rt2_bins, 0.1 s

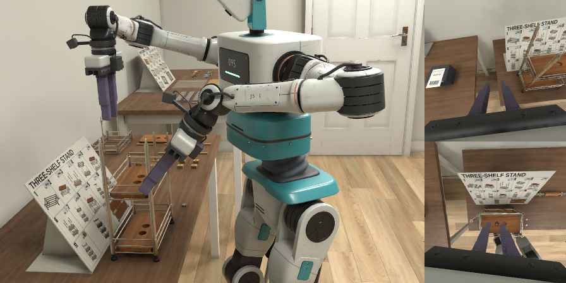R 497 -56 409, 1 0 -100, -61 -79 -1, 28. L 472 233 303, 57 -30 -77, -46 -89 0, 32. Base. Camera 690 1232 729, -34 -89 -31, -93 37 -4

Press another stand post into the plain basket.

0 119 112 127 128 127 118 200 128 128 128 128 128 128 190 128 128 128
